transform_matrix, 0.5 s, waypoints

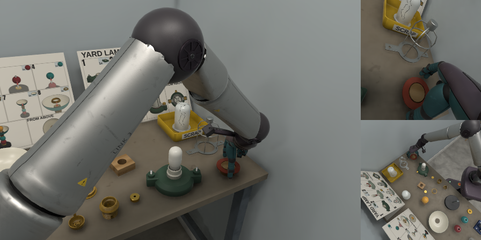R 667 -121 28, 0 0 -100, 91 42 0, 86, tips 15 -3 125, 23 98 125, 7 98 125, -10 40 66, -21 39 60. Camera 6 -278 558, 77 39 -50, 48 -87 6
matrix: -0.424 0.906 -0.002 0.667 0.906 0.424 0.002 -0.121 0.002 -0.001 -1.000 0.028; gripper: 0.086; thumb: 0.015 -0.003 0.125; index: 0.023 0.098 0.125; middle: 0.007 0.098 0.125; ring: -0.010 0.040 0.066; little: -0.021 0.039 0.060

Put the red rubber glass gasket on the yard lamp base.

matrix: -0.423 0.906 -0.002 0.667 0.906 0.423 0.002 -0.121 0.002 -0.001 -1.000 0.024; gripper: 0.076; thumb: 0.015 0.003 0.124; index: 0.023 0.092 0.125; middle: 0.007 0.093 0.125; ring: -0.010 0.040 0.067; little: -0.021 0.039 0.059
